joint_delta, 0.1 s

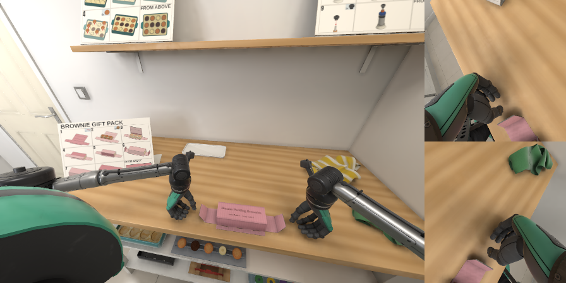R joints 60 30 -69 92 55 -99 124, 470 -84 30, -17 44 -88, 31 -83 -47, 16, tips 15 31 124, 21 63 125, 4 62 125, -12 63 122, -28 65 109. L joints 26 72 -42 126 63 -94 156, 340 279 31, 15 -45 -88, 30 -83 47, 16, tips 15 -31 124, 21 -63 126, 4 -62 125, -13 -63 121, -27 -65 109. Torso joints 336. Base. Head 28 30. Camera 99 42 535, 74 41 -53, 47 -88 -2

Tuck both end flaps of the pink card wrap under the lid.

R503485485499478490517501t500501500i500500500m500500500r500500500l500500500 L516463482486469460502501t500500500i500500500m500499501r500500500l499500500 B500500500 E499500
